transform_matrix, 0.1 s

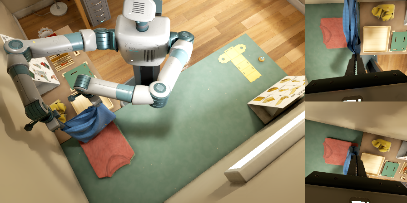R 581 -409 361, 0 0 -100, -77 -64 0, 4. L 446 -235 361, 0 0 -100, -72 -69 0, 6. Base. Camera 827 88 1452, -35 -1 -94, -5 100 1
right matrix: 0.638 -0.770 0.000 0.581 -0.770 -0.638 0.004 -0.409 -0.003 -0.002 -1.000 0.361; gripper: 0.004
left matrix: 0.690 -0.724 0.002 0.446 -0.724 -0.690 0.000 -0.235 0.001 -0.002 -1.000 0.361; gripper: 0.006
base: 0.000 0.000 0.000

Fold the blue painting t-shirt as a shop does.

right matrix: 0.637 -0.771 0.000 0.581 -0.771 -0.637 0.004 -0.419 -0.003 -0.003 -1.000 0.360; gripper: 0.003
left matrix: 0.689 -0.725 0.002 0.447 -0.725 -0.689 0.001 -0.244 0.001 -0.002 -1.000 0.361; gripper: 0.005
